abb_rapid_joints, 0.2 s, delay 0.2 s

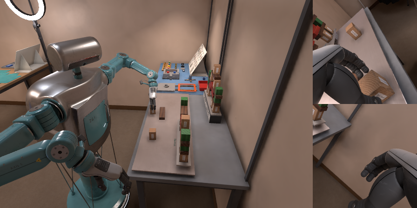R joints 113 90 -87 125 83 -68 25, 454 -370 203, 1 0 -100, 98 21 1, 53, tips 15 13 124, 21 81 125, 4 81 125. L joints 88 100 -93 120 118 -53 -63, 350 375 61, 0 0 -100, -37 93 0, 53, tips 14 -13 124, 21 -81 125, 4 -81 125. Torso joints 230. Base. Camera 699 -674 729, -25 82 -51, 96 28 -3
T_ROB_R: MoveAbsJ [112.9,90.3,-86.9,125.1,83.1,-67.8,25.3], vmax, fine, tool0;
T_ROB_R: g_MoveTo 52.8;
T_ROB_R: Set_thumb [14.5,13.0,124.1];
T_ROB_R: Set_index [21.1,80.6,124.9];
T_ROB_R: Set_middle [4.5,81.0,125.2];
T_ROB_L: MoveAbsJ [87.6,100.4,-92.8,119.9,117.5,-53.2,-63.0], vmax, fine, tool0;
T_ROB_L: g_MoveTo 53.2;
T_ROB_L: Set_thumb [14.4,-12.8,124.2];
T_ROB_L: Set_index [21.0,-81.0,125.3];
T_ROB_L: Set_middle [3.8,-81.0,125.1];
Set_torso [230.4];
Set_base [0.0,0.0,0.0];

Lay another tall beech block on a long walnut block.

T_ROB_R: Set_thumb [14.6,13.5,124.1];
T_ROB_R: Set_index [21.0,79.9,124.9];
T_ROB_R: Set_middle [4.5,80.2,125.2];
T_ROB_L: MoveAbsJ [86.9,100.0,-93.7,119.5,117.3,-51.8,-63.9], vmax, fine, tool0;
T_ROB_L: Set_thumb [14.6,-13.3,124.2];
T_ROB_L: Set_index [21.0,-80.4,125.2];
T_ROB_L: Set_middle [3.8,-80.8,125.1];
Set_base [0.0,0.1,0.0];
